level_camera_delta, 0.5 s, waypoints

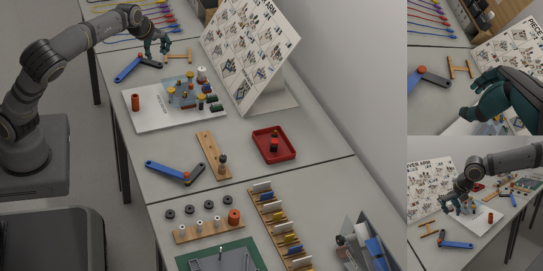R -109 1036 1394, 0 100 0, 73 0 68, 38, tips 13 14 104, 18 64 105, 4 64 105. Camera 1134, 3 71 71, 100 -4 0

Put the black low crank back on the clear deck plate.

R473520560500457500501t500500500i500500500m500501500
